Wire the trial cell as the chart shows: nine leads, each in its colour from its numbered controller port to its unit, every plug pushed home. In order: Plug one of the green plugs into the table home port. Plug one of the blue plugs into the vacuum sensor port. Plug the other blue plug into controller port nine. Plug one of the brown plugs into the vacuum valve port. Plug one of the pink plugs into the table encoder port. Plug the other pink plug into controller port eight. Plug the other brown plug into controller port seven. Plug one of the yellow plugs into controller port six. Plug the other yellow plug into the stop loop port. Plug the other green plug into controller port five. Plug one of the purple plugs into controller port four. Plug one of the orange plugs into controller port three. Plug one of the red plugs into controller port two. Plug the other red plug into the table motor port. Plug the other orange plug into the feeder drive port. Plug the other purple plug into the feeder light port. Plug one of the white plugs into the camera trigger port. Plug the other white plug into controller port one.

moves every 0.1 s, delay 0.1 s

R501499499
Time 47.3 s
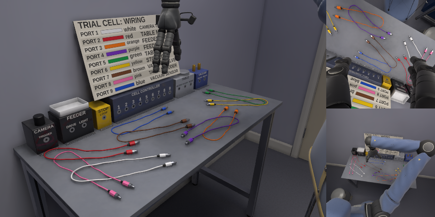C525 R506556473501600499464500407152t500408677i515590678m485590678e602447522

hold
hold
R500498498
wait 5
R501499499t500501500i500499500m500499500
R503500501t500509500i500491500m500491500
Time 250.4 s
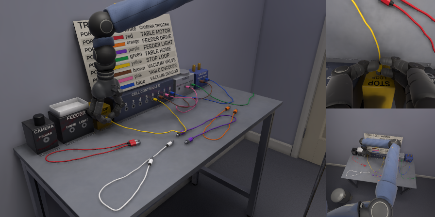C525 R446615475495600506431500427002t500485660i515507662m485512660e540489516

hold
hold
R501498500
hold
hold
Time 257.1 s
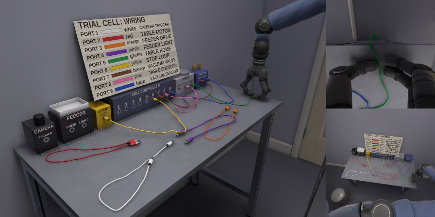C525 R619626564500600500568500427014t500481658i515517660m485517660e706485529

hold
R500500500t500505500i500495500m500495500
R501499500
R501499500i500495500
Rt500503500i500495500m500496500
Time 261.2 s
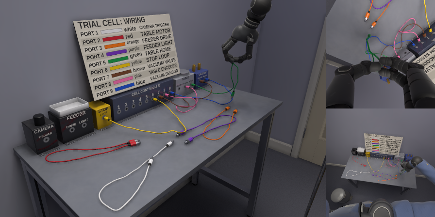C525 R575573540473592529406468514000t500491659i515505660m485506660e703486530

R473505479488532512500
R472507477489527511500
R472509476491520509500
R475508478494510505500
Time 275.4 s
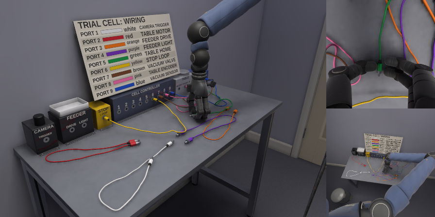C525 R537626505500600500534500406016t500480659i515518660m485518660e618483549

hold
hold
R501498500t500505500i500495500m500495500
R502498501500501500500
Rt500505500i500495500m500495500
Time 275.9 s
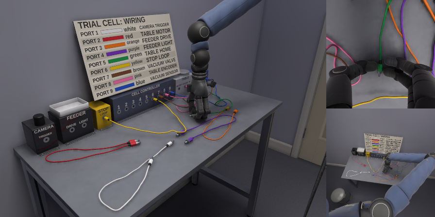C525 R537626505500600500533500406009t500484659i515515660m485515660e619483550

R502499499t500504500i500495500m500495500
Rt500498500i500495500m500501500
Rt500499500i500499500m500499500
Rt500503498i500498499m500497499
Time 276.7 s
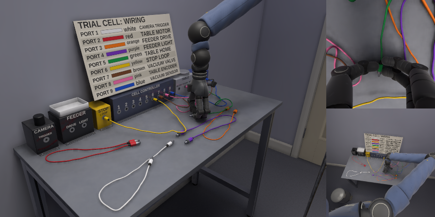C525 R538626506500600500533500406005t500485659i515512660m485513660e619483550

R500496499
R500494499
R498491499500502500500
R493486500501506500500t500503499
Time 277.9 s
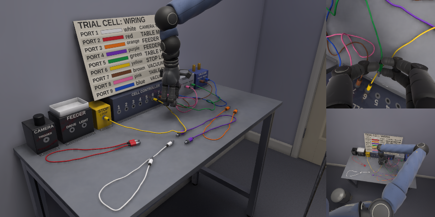C525 R506612510509598515452518414003t500486659i515511660m485512660e582478541

R469505499505521497500t500508496i500494497m500494497e448495478
R476506500503514499500t500508495i500493496m500492496e462496482
R481505503502507500500e477502489
R487505505501503500500t500509495
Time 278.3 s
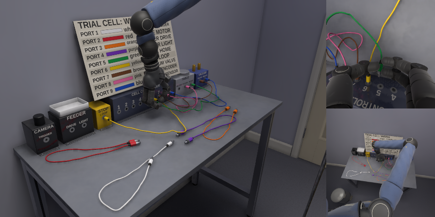C525 R494615511516597517434524428003t500486659i515511660m485512660e565476534

R491503506
R493499506t500510494i500492496m500491496
R496498503
R498498500t500511493i500491495m500490495
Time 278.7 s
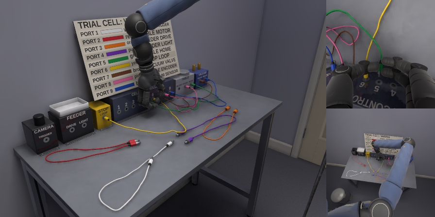C525 R491616514517597517434524429003t500486659i515510660m485512660e563477533

R499498499
Rt500512492i500490494m500489494
R500498499
hold
Rt500514492i500489494m500488494
hold
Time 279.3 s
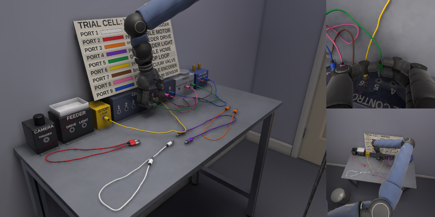C525 R490616514516597517434524429002t500486659i515510660m485512660e563477533

R499498501500498499500t500515491i500489493m500487493
R498498503500496499500
R497499503t500516489i500487492m500486492
R497499503
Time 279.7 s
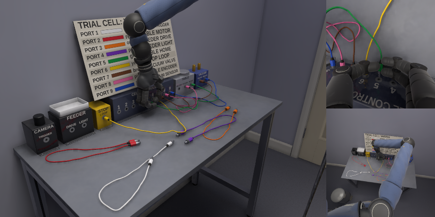C525 R489616515517597518437524426002t500487659i515510661m485512661e562477532

R497498503500500500500
R497497503t500517489i500486492m500485492
R497498502
R496498502t500518488i500485491m500484491
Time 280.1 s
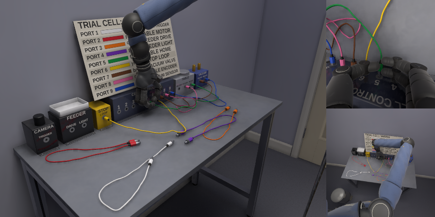C525 R488616517517597517437524426002t500487659i515510661m485512661e562477532

R496497503
R495497504
R495497504
R494497504
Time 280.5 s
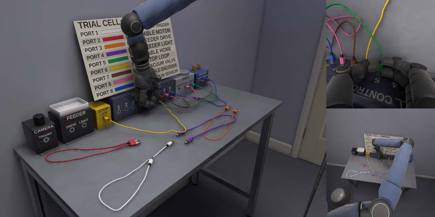C525 R487616518517597517437524426002t500487659i515510661m485512661e561478531

R493497505
R493497505500500500500
R492497506
R500498499500501500500
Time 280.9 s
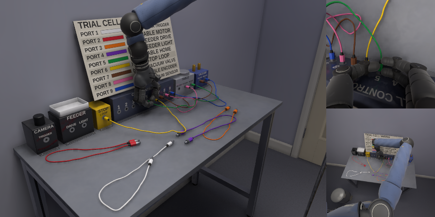C525 R486616519517597518438524425002t500487659i515510661m485512661e560478531

hold
hold
hold
hold
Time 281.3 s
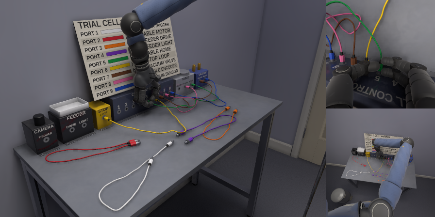C525 R486616519516597518438524426002t500487660i515510661m485512661e561478532

hold
R500497498
hold
hold
Rt500516489i500488492m500486492
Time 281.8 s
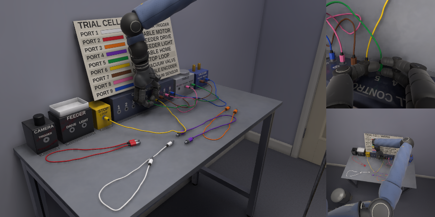C525 R486616519516597518438524426002t500487660i515510661m485512661e561478531

R500496498t500506494i500497495m500495495
Rt500495498i500507498m500505498
Rt500491499i500511499m500508499
R501497499t500490500i500511501m500509500
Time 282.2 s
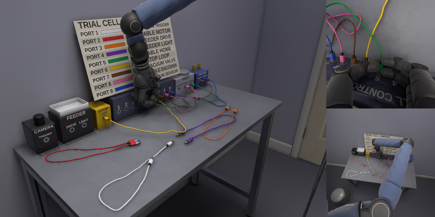C525 R486615518517597518438524426010t500483658i515515659m485515659e561477531

R501497499t500494501i500506501m500508501
R501494497m500506501
R502490495t500501500
R506490492t500501500m500500501
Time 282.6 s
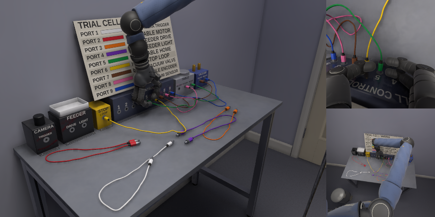C525 R486613518517597517437524426022t500477658i515521660m485523660e562477532

R510491488500499500500m500498500
R515490482499494500500
R518488476498488501500m500498499
R517488473497480502500e516490508
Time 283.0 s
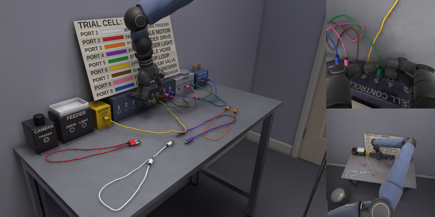C525 R492609510514597518444522420021t500478658i515521660m485522660e567474534

R513490471496472502500m500499500
R512494468495464502500
R515498464493459501500
R520498458492457500500e519498508
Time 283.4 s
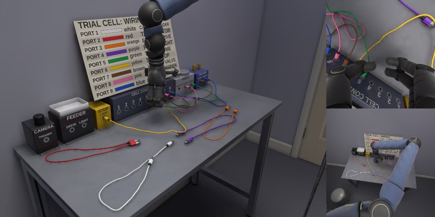C525 R498607496502599515492515401021t500478659i515521660m485521660e574471538

R524499454492458500500e517498507
R526500451493459499500e512502505
R526501452494462497500e504504502
R523505456494468497500e496505498
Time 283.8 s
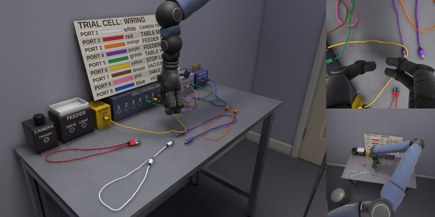C525 R509608476498600505552505415020t500478659i515521660m485521660e577471539

R519508463496476497500
R514509473497485498500
R510508482498493499500
R505505491499497500500
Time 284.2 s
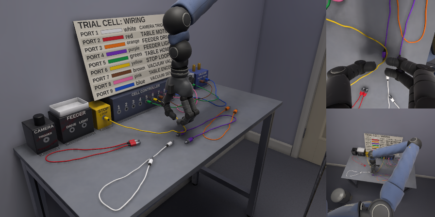C525 R515612464500600500572500431020t500478659i515521660m485521660e573473538

R503503495
hold
hold
hold
R500498501500498500500t500501500m500499500
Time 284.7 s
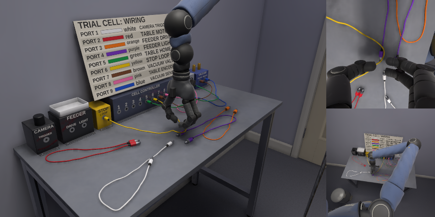C525 R516613463500600500573500431020t500478659i515521660m485521660e573474538

R500498503500494500500t500505498i500496499m500496498
R501499508500487500500t500501500i500499500m500499500
R502501513500479500500t500505497i500495498m500495498
R503505519500470500500t500500501i500499501m500499501e514497506
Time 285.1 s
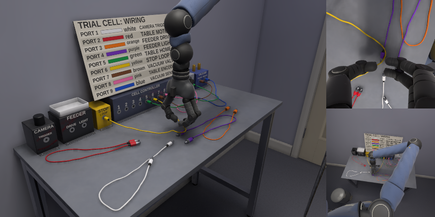C525 R516613466500600499582500443016t500481658i515519659m485519659e576473539

R504508524500464500500t500502499i500498499m500498499e515496506
R505511525501462500500t500498501i500501501m500501501
R505513525501461500500t500499501i500500501
R504511522500465500500
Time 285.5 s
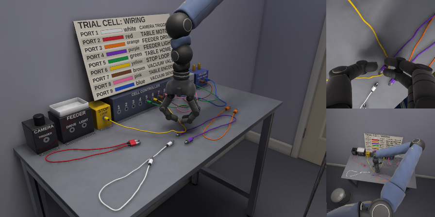C525 R518618476500600500600499494013t500481657i515517659m485517659e582473541

R503510519500471500500e521519508
R503508513500479500500
R503505507500488500500
R500503502501495500500e508514503
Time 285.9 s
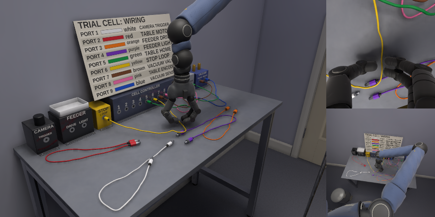C525 R519622484501600499595500532014t500481658i515517660m485518660e588477543

R501507499
R501509499
R500507499500500501500
R501504499
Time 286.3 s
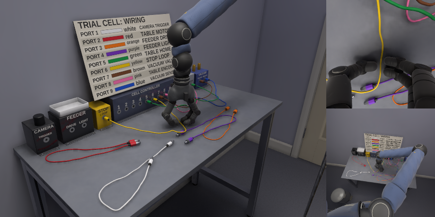C525 R518626485501600500594499535014t500481658i515517660m485518660e588482543

hold
hold
R501500500t500505500i500495500m500496500
R501499501501499500500
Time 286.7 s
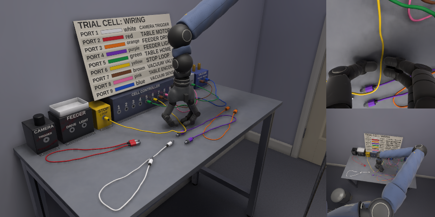C525 R519626485500600499594500535012t500482658i515516660m485517660e589482544

R501499501m500496500
Rt500503501i500496501m500496501
Rt500503501i500496501m500496501
Rt500503500i500495500m500496500
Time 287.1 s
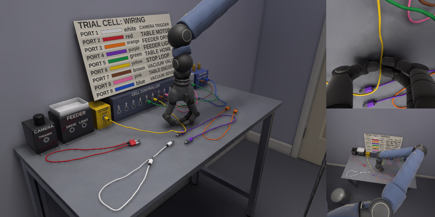C525 R519626485500600500593500536002t500487659i515511660m485512660e589482544

Rt500504500i500495500m500495500
R500499499t500504500i500494500m500495500
R500498499t500501500m500495500
R501496500t500499499i500494499m500494499
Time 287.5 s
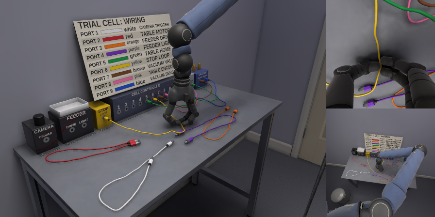C525 R519626485500600500593500536000t500488660i515507662m485509661e589482544

R500494501t500501499i500498499m500498499
R498491503t500505497i500497497m500498498
R497486508500497500500t500508496i500496496m500496497
R497482513500493500500t500508496i500494496
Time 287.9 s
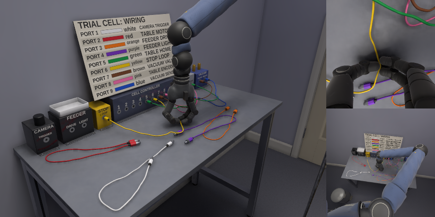C525 R518622487500600500593500538000t500488659i515506661m485507660e591480544

R500481520500487500500m500495497
R506484525500481499500e519489505
R513490527500479499500e524491506
R519496524500478500500e531502507
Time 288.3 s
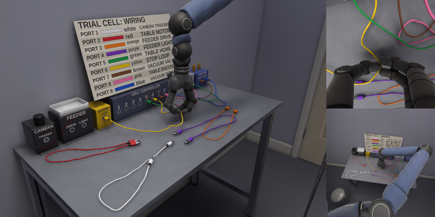C525 R520616498501600500580500560000t500489658i515506660m485507660e599476547

R524503520500478500500
R527510515501479500500
R522513510501485500500e523511503
R517515505500491499500
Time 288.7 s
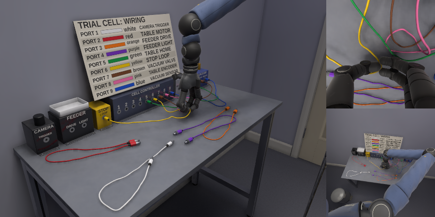C525 R530620505500600500559500581000t500489658i515506660m485507660e612479549

R512512503
R506507501
R503503499501500501500
hold
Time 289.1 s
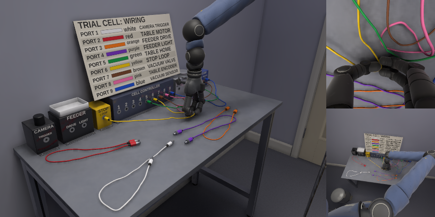C525 R533625507500600500556499583000t500489658i515506660m485506660e614481549

R501498498500500500500
R501498499
hold
hold
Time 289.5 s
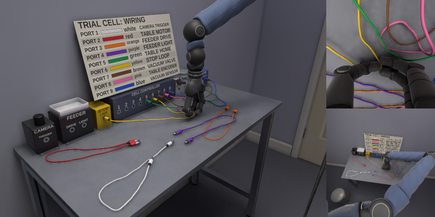C525 R533625507501600500556499583000t500489658i515506660m485506660e614481549

hold
R498499498t500504497i500496498m500498498
R495499497t500498499i500504499m500504499
R493499496t500491500i500512500m500511500
R494499495t500489501i500514501m500514501
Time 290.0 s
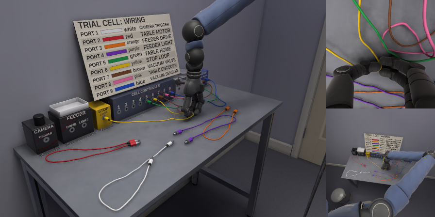C525 R531625506501600500556499583001t500487658i515510660m485510659e612481549

R495498495t500490501i500512501
R496496494t500495500i500506500
R496495492t500499500m500502500
R494494490
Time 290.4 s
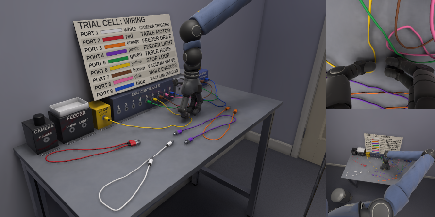C525 R529624504501600500556499583021t500478659i515521660m485521660e609481548

R493491489
R494488490
R497488493
R499490496500502500500
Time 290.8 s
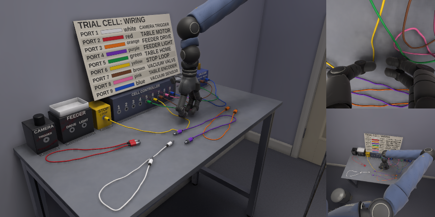C525 R527620500501600500556499583020t500478659i515521660m485521660e607480548

R499487495500507500500
R498482492500512500500
R496479487500520500500e496493500
R493479482500529500500e491494499
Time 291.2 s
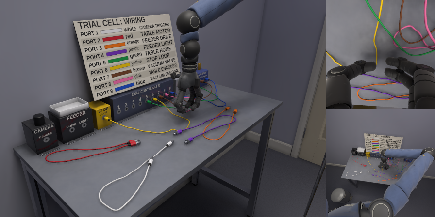C525 R526614497500600500571500571020t500478659i515521660m485521660e606478548

R491483478500535500500e486498498
R492490476500538500500e483501497
R491494475500540500500e481504497
R491497475500540500500e481506496
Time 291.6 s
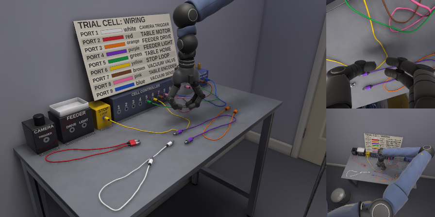C525 R522609487500600500598500521020t500478659i515521660m485521660e599477546

R491499475500540501500e481506495
R491498475500541501500e481507494
R490498474500541500500
R491500475500540500500
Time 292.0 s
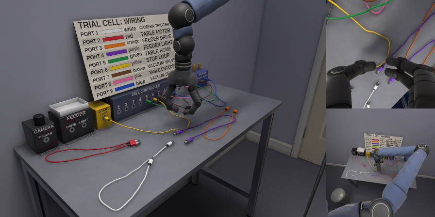C525 R517609477500600500592500460020t500478659i515521660m485521660e589480544

R491502476500536501500e479506492
R492505478500529501500e481506493
R494506481500520500500
R496507487500512500500
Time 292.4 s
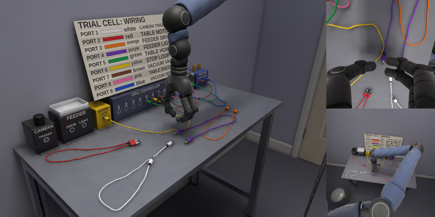C525 R514611467500600500565500424020t500478659i515521660m485521660e579483540

R497505492500506500500
R499503495
hold
R501500499
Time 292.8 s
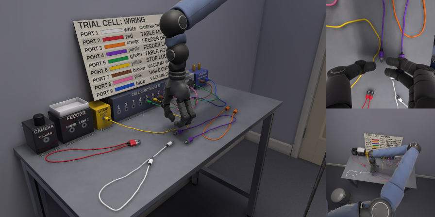C525 R513613465501600500561500421020t500478659i515521660m485521660e577484539

hold
hold
hold
R501496499t500502500i500499500m500499500
R502493500t500505498i500497499m500496499
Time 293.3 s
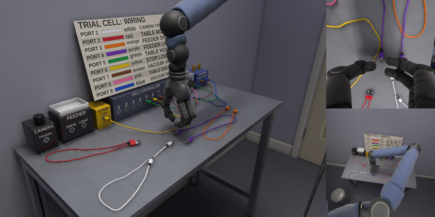C525 R513613466501600500561500421020t500478659i515521660m485521660e577484539

R505489503500502500500t500502499i500499499m500499499
R510486506500504500500t500505498i500496498m500496498
R517486511500505500500t500499500i500499500m500499500
R523488516500506500500t500502499i500497499m500497499
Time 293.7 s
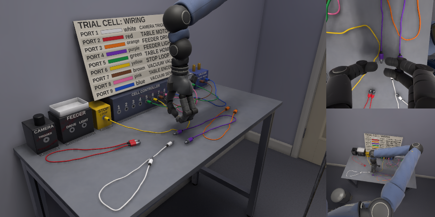C525 R517608469500600500557500418012t500483657i515518659m485517659e584482542

R526495517500507500500t500498501i500500501m500500501
R525503517500506500500t500501500i500499500m500499500e534500510
R519507513500504500500t500499501i500500501m500501501
R513508508t500499501i500500501
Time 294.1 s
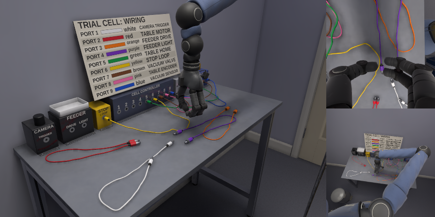C525 R527609476500600500549500413012t500482658i515517659m485517659e598482546

R507507503
R503503501
R501500499
hold
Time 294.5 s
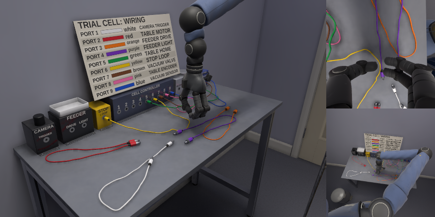C525 R529611478500600500549500413014t500481658i515518660m485517660e600483547

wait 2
R502501500
R504505501500498500500
R508511503500496500500
R511516506501495500500
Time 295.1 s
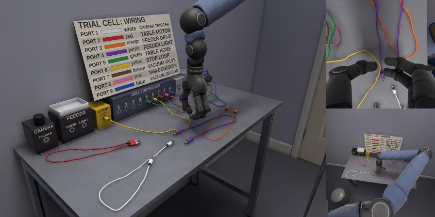C525 R530613478500600500551500414014t500481658i515518660m485517660e601484547

R512519507501494500500
R512518507500494500500
R509512505500496501500
R505507502500497501500
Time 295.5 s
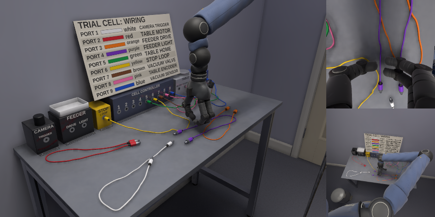C525 R535621482501600500558500419014t500481658i515518660m485517660e606488548

R503507499e501500500
R501508499e498501499
R500507499e500504499
R501506499e502504500
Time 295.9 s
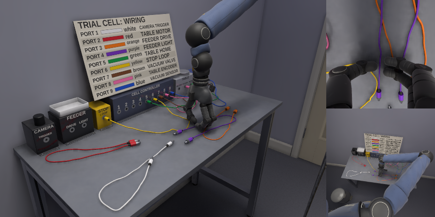C525 R536625482500600500560500420014t500481658i515518660m485517660e605489547

R501503499e501504499
hold
hold
Rm500501501
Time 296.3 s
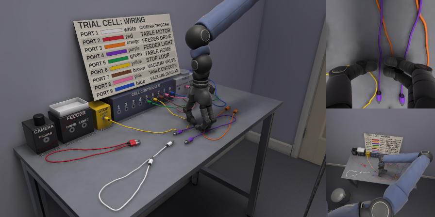C525 R536626482500600500560500420013t500481658i515517660m485517659e605489547

Rt500500501m500500501
Rt500505501i500496501m500496501
R501499500
Ri500495500m500496500
Rt500504500i500495500m500495500
